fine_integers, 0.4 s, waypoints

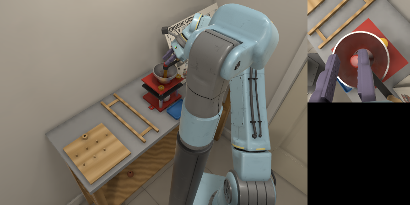R 574 335 1053, -31 64 -71, 90 44 0, 27. Base. Camera -264 200 1705, 65 15 -74, 22 -98 0
57419,33493,105328,-12856,-20519,-5319,2682,0,0,0

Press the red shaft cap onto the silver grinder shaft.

52519,30606,111043,-12837,-20495,-5379,5916,3,-1,3
